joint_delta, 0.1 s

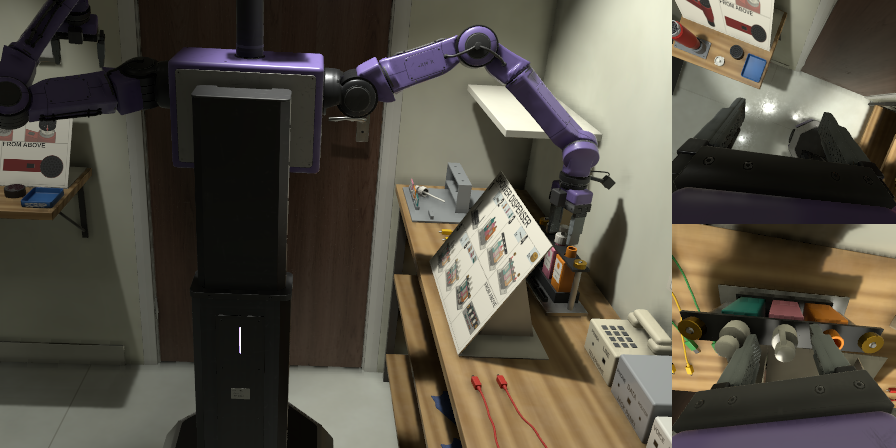R joints 1 120 74 75 33 -55 155, -28 -762 152, -1 0 -100, -95 -32 1, 64. L joints 107 124 125 138 -21 -138 -102, 257 449 453, 41 14 -90, 20 -98 -7, 94. Torso joints 829. Base. Camera -1521 -146 828, 91 -4 -41, -2 -100 5

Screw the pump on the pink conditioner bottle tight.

R543516490505450502285500 L499499502500501499501500 B500500500
